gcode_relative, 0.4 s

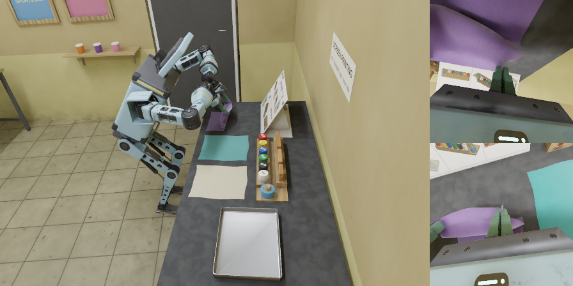R 540 -80 114, 58 0 -82, 0 -100 0, 3. L 543 71 114, 58 0 -82, 0 100 0, 3. Base. Camera 759 -1808 1112, -14 80 -58, 99 12 -9

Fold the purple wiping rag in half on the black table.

T1 G91 G1 X-24.1 Y-0.1 Z-18.2 A0.1 B-6.5 C0.1 S4.6
T2 G91 G1 X-23.9 Y1.1 Z-18.1 A0.0 B-6.7 C0.0 S5.6
